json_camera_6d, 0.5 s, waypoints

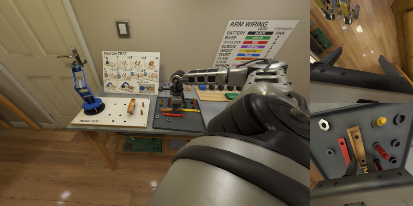R 114 39 632, 1 77 64, 3 -64 77, 25. L -364 213 -82, 0 77 64, -67 48 -57, 110. Base. Head -48 40. Camera 455, 0 -77 -64
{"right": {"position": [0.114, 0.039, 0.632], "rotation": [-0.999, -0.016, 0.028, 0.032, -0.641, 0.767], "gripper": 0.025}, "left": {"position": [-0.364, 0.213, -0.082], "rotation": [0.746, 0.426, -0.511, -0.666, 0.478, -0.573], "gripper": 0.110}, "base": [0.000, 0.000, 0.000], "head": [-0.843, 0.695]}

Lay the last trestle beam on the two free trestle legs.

{"right": {"position": [0.115, 0.026, 0.620], "rotation": [-1.000, -0.013, 0.025, 0.027, -0.643, 0.765], "gripper": 0.000}, "left": {"position": [-0.364, 0.213, -0.082], "rotation": [0.746, 0.426, -0.511, -0.665, 0.478, -0.573], "gripper": 0.110}, "base": [0.000, 0.000, 0.000], "head": [-0.842, 0.694]}
